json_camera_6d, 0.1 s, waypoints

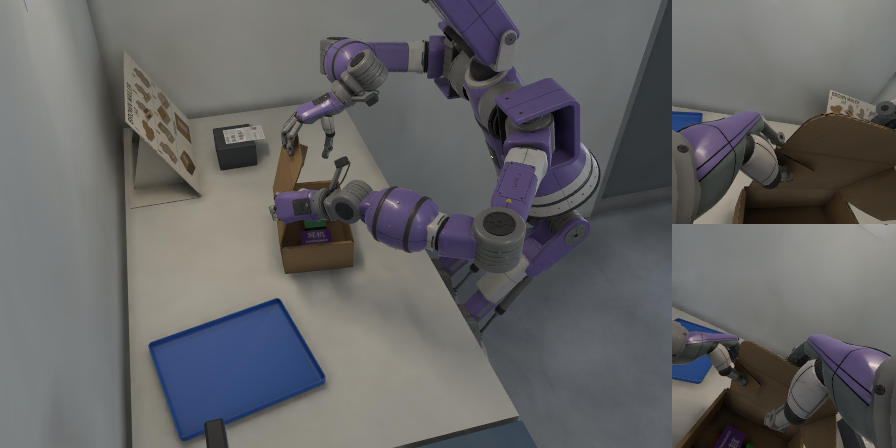R -64 -164 1431, -18 86 48, -97 -6 -25, 64, tips 15 6 125, 21 84 125, 4 84 125, -13 87 122. L -111 -54 1427, -22 -6 97, 96 -17 21, 2, tips 12 -33 124, 26 -46 123, 3 -53 124, -12 -57 122. Base. Camera 1063, 0 -77 -64
{"right": {"position": [-0.064, -0.164, 1.431], "rotation": [0.188, 0.509, -0.840, -0.966, -0.061, -0.253], "gripper": 0.064, "thumb": [0.015, 0.006, 0.125], "index": [0.021, 0.084, 0.125], "middle": [0.004, 0.084, 0.125], "ring": [-0.013, 0.087, 0.122]}, "left": {"position": [-0.111, -0.054, 1.427], "rotation": [-0.151, -0.984, -0.097, 0.964, -0.168, 0.207], "gripper": 0.002, "thumb": [0.012, -0.033, 0.124], "index": [0.026, -0.046, 0.123], "middle": [0.003, -0.053, 0.124], "ring": [-0.012, -0.057, 0.122]}, "base": [0.000, 0.000, 0.000]}

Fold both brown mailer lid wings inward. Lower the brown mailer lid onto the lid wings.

{"right": {"position": [-0.104, -0.173, 1.411], "rotation": [0.157, 0.518, -0.841, -0.982, -0.007, -0.188], "gripper": 0.063, "thumb": [0.015, 0.007, 0.125], "index": [0.021, 0.082, 0.125], "middle": [0.004, 0.084, 0.125], "ring": [-0.012, 0.088, 0.122]}, "left": {"position": [-0.131, -0.051, 1.423], "rotation": [-0.147, -0.984, -0.100, 0.969, -0.164, 0.188], "gripper": 0.000, "thumb": [0.024, -0.076, 0.101], "index": [0.019, -0.033, 0.115], "middle": [0.005, -0.039, 0.115], "ring": [-0.011, -0.047, 0.118]}, "base": [0.000, 0.000, 0.000]}
